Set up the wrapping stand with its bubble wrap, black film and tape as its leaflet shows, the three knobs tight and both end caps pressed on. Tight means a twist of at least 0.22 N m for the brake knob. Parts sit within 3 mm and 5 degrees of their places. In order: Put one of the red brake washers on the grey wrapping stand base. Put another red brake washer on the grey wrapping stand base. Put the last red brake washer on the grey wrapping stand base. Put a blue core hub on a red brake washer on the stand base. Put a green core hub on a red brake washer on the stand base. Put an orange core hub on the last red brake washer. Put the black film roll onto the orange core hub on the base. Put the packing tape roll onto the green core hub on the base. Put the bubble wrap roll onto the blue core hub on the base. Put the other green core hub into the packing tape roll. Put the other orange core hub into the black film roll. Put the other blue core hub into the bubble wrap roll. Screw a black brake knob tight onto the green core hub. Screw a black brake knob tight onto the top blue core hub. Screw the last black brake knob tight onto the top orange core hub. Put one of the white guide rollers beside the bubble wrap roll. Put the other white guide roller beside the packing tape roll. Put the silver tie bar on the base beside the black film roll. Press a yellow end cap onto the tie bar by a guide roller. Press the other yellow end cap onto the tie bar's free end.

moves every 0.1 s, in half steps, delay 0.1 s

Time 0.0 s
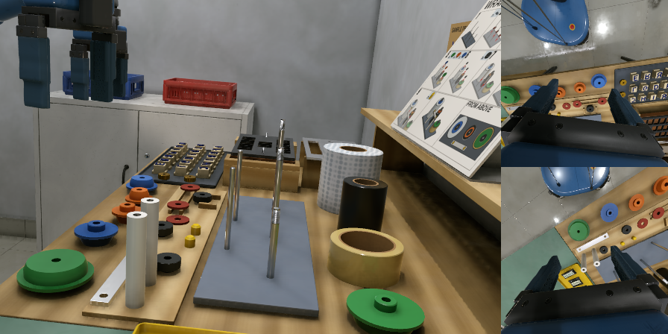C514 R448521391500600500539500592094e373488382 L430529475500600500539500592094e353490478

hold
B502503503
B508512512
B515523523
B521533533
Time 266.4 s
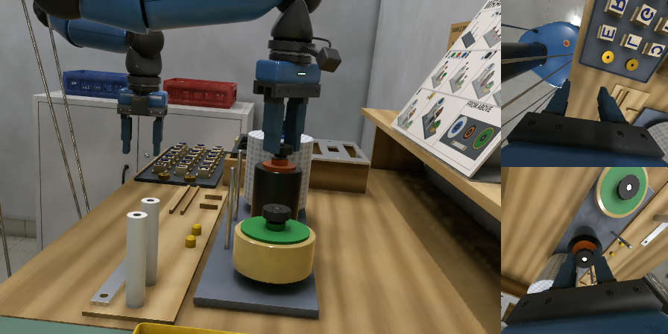C514 R514538428500600501410500456033e435484421 L446559495499600501600501504052e383487543

R500500500500602500500
R500500500500602500500
R500500500500602500500
R500500500500602500500
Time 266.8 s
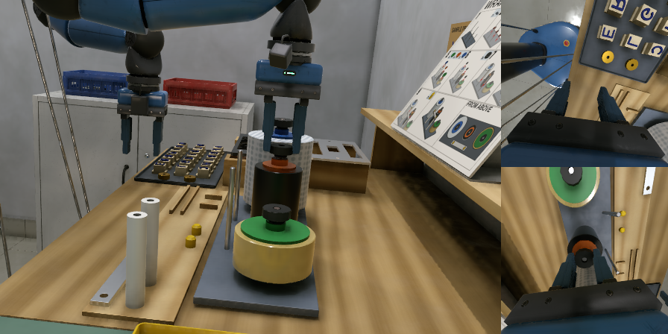C514 R514538428500600501403500523033e434484421 L446559495499600501600501504052e383487543

R500500500500602500500
R500498500500602500500
R500500500500604500500
R500500500500604500500
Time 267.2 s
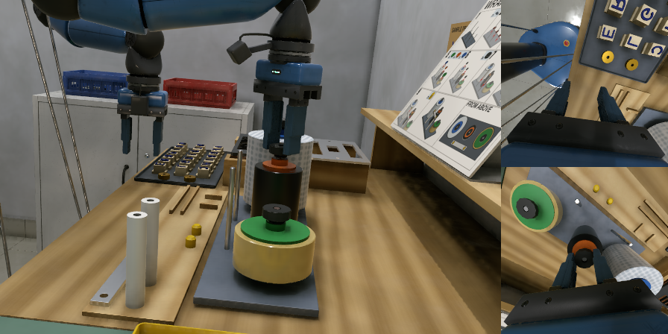C514 R514538429501600500448500586033e434484421 L446559495499600501600501504052e383487543

R500500500500602500500
R500498500500602500500
R501500498500602500500
R501500498500602500500
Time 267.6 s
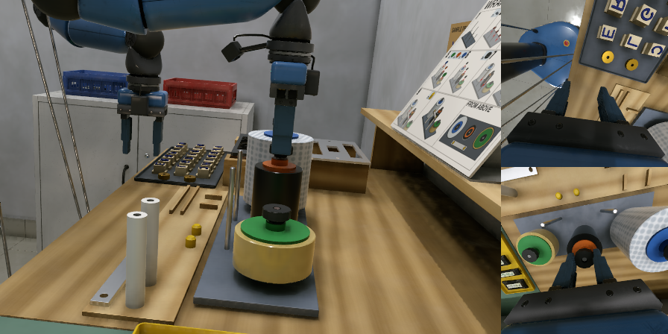C514 R514538429500600500524500597033e434484421 L446559495499600501600501504052e383487543

R501500498500604500500
R501498498500604500500
R501498498500602500500
R501498498500602500500
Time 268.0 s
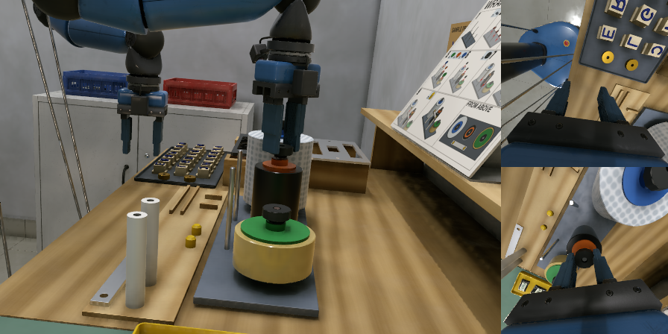C514 R514538429500600500586500550033e434484421 L446559495499600501600501504052e383487543

R501498498500602500500
R501498498500602500500
R501498498500602500500
R501498498500604500500
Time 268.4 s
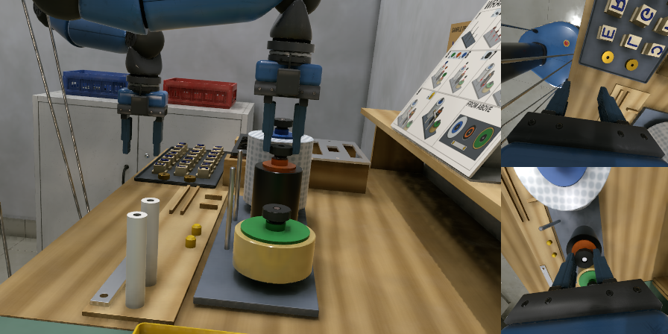C514 R514538429500600500597500474033e434484421 L446559495499600501600501504052e383487543

R500498500500604500500
R500498500500600500500
R500498500500584500500
R501498498500564500500
